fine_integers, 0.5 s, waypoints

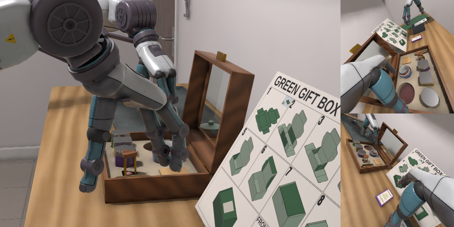R 647 -564 165, 0 0 -100, 85 53 0, 119, tips 21 -14 152, 30 130 154, 6 130 155. L 758 -73 118, 1 -2 -100, -45 89 -3, 76, tips 22 7 153, 22 -124 155, 8 -54 93. Base. Camera 582 -1235 423, 17 95 -26, 98 -17 1
64724,-56434,16451,-15232,-27451,32,11900,2134,-1351,15194,2992,12961,15360,578,13029,15450,75782,-7320,11838,-7303,30488,-406,7582,2169,724,15323,2155,-12359,15467,844,-5438,9345,0,0,0

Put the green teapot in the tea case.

64720,-56463,16455,-15234,-27450,50,11900,2125,-1344,15195,2996,12954,15362,572,13022,15453,75625,3972,12042,-9971,29751,-313,6760,2167,91,15311,2161,-11779,15484,843,-5437,9238,2,-2,-2
